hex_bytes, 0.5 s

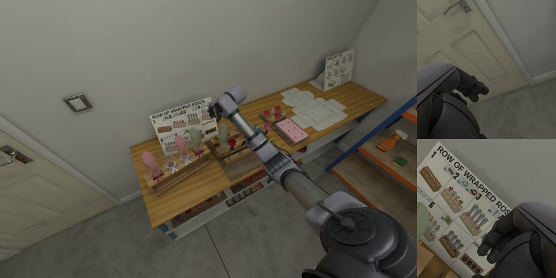R 36 597 604, 1 100 -2, -59 2 81, 23, tips 15 28 124, 22 66 125, 5 66 125, -11 40 66, -27 37 59. L -474 691 -131, 0 100 0, 74 0 -67, 96, tips 15 12 123, 26 -105 124, 5 -106 125, -16 -106 122, -40 -102 103. Base. Head -48 52. Camera 944, 0 79 62, 100 0 0

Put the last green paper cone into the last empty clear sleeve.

60A7C89A48097FF827C26800800800800800800800800800800800800800800800800800800800800800000800800800800800800800800800800800800800800800800800800800800
